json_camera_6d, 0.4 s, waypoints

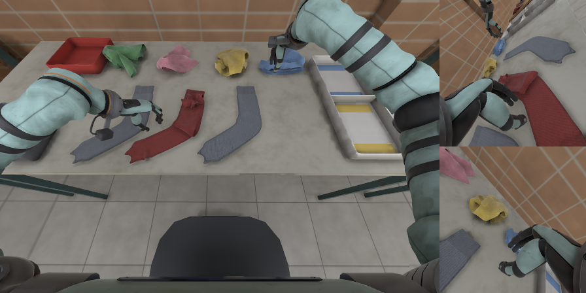R 187 -278 507, 0 46 89, 0 -89 46, 31, tips 13 18 104, 18 61 105, 3 61 105. L -208 -69 459, 0 45 89, -71 63 -31, 29, tips 13 -18 104, 18 -60 105, 4 -60 105. Base. Head 0 49. Camera 445, 0 -46 -89
{"right": {"position": [0.187, -0.278, 0.507], "rotation": [-1.000, 0.002, -0.004, -0.004, -0.889, 0.458], "gripper": 0.031, "thumb": [0.013, 0.018, 0.104], "index": [0.018, 0.061, 0.105], "middle": [0.003, 0.061, 0.105]}, "left": {"position": [-0.208, -0.069, 0.459], "rotation": [0.705, 0.633, -0.320, -0.709, 0.631, -0.315], "gripper": 0.029, "thumb": [0.013, -0.018, 0.104], "index": [0.018, -0.060, 0.105], "middle": [0.004, -0.060, 0.105]}, "base": [0.000, 0.000, 0.000], "head": [0.000, 0.849]}

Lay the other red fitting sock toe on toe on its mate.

{"right": {"position": [0.187, -0.278, 0.506], "rotation": [-1.000, 0.002, -0.004, -0.004, -0.889, 0.458], "gripper": 0.031, "thumb": [0.013, 0.018, 0.104], "index": [0.018, 0.061, 0.105], "middle": [0.003, 0.061, 0.105]}, "left": {"position": [-0.249, -0.013, 0.445], "rotation": [0.535, 0.752, -0.386, -0.845, 0.474, -0.246], "gripper": 0.029, "thumb": [0.013, -0.018, 0.104], "index": [0.018, -0.060, 0.105], "middle": [0.004, -0.060, 0.105]}, "base": [0.000, 0.000, 0.000], "head": [0.000, 0.849]}
